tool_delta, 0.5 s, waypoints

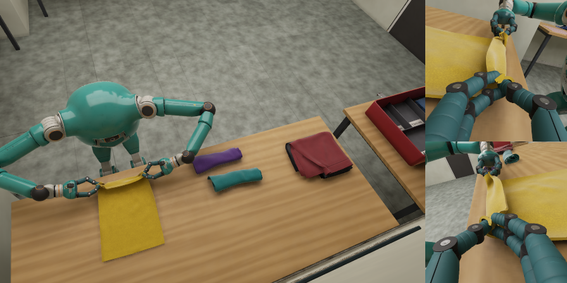R -466 1277 547, 90 32 31, 27 16 -95, 0, tips 0 -14 145, 12 1 145, -12 1 147. L -239 1279 624, -90 32 -30, -37 -17 91, 0, tips 0 11 144, 12 -3 146, -12 8 142. Base. Camera 2130, 7 83 55, 100 -8 0

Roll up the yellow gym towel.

R500504500499499543500t500512495i500493497m500489494 L501495501501500457500t500489495i500510496m500502499
